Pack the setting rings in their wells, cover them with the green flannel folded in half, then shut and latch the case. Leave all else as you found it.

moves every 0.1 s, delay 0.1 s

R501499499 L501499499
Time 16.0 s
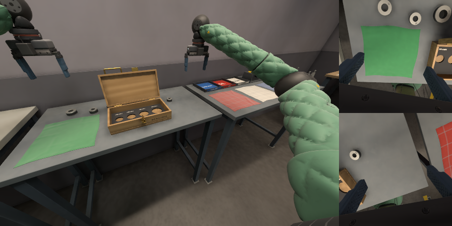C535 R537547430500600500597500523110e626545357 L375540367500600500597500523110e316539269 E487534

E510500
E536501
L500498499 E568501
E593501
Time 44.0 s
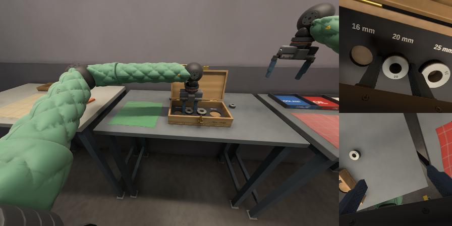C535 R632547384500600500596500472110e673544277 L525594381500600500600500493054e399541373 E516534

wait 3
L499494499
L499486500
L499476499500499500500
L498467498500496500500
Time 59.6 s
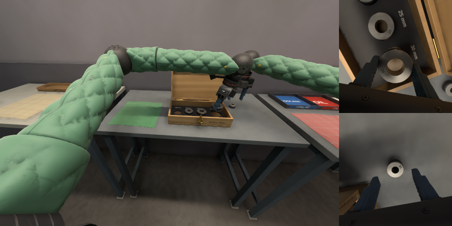C535 R596585402500600500600500492059e662542294 L561583377484598513564500577058e443525376 E516534

hold
hold
L497497500
hold
hold
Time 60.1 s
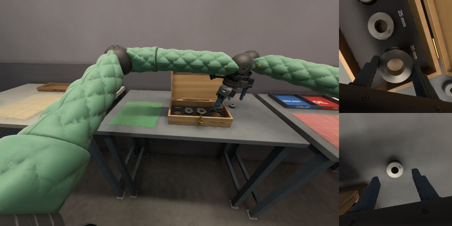C535 R596585402500600500600500492059e661542294 L560583378484598513564500577058e443525376 E516534

hold
L500499499
L500502499
L500505499
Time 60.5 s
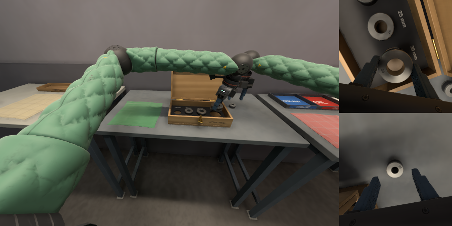C535 R596585402500600500600500492059e661542294 L560583378484598513564500577058e443525376 E516534

L500508499
L501510499
L501510498
L500507498
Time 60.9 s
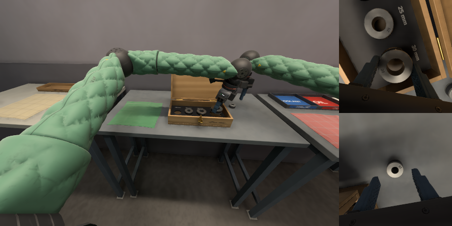C535 R596585402500600500600500492059e661542294 L561588378484598513564500577058e444527376 E516534

L499503499
hold
L499498499
L499498499
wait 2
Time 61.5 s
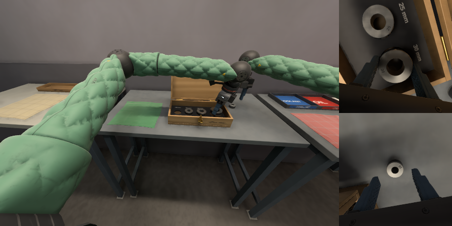C535 R596585402500600500600500492059e661542294 L561590377484598513564500577058e444528377 E516534

L499498500
L499500500
L498501499
L498500499
L499500500
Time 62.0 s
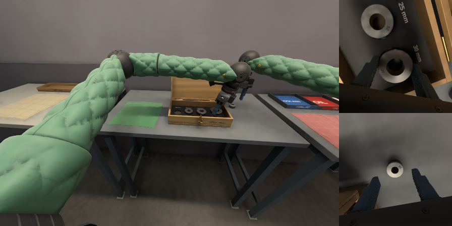C535 R596585402500600500600500492059e661542294 L561591378484598513564500577058e444529377 E516534

L499500500
L499500499
L499500499
L499500499
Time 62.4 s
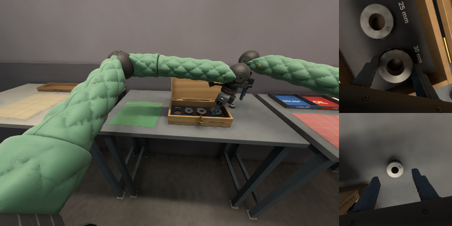C535 R596585402500600500600500492059e661542294 L561592378484598513564500577058e444529377 E516534

L499500499
L499501499
L499501499
L499500499
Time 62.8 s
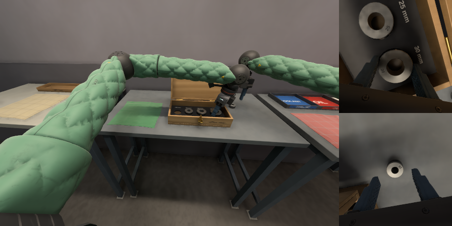C535 R596585402500600500600500492059e661542294 L561593378484598513564500577058e444530377 E516534

L499501499
L499498499
hold
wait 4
L499499499500500499514
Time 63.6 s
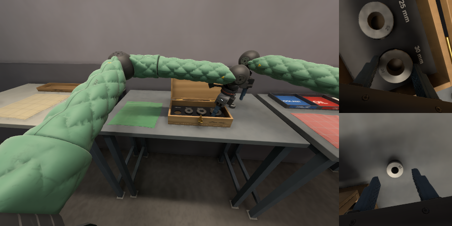C535 R596585402500600500600500492059e661542294 L561593378484598513564500577058e444530377 E516534

L499499499500500499509
hold
hold
hold
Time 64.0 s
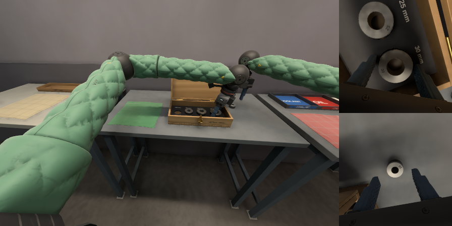C535 R596585402500600500600500492059e662542294 L561593378485598513564500577067e444530377 E516534

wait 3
L499496499
L499491499
L498483499
L498474499
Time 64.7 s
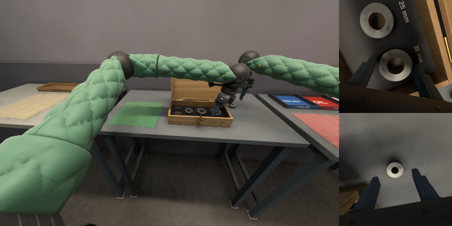C535 R596585402500600500600500492059e661542294 L561591378485598513564500577067e444530377 E516534

L497471498500499500500
L495476497499496499500
L491481496498493498500
L486485495498492497500
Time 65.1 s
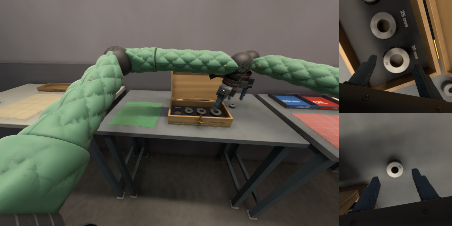C535 R596585402500600500600500492059e661542294 L560581377485598511561500580067e442525376 E516534

L480485493498493497500
L474486492499493497500
L469488490499492497500
L464490489498492497500e465502498
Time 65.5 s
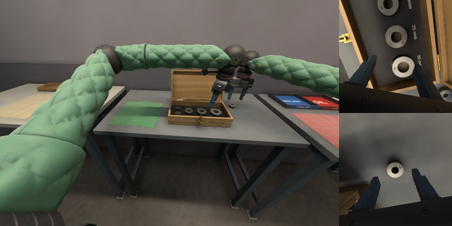C535 R596585402500600500600500492059e662542294 L551576374488599508552499586067e433524375 E516534

L458491488498492497500e459502496
L454493487498493498500e456505494
L457496488498494498500e459508494
L469497491498495499500
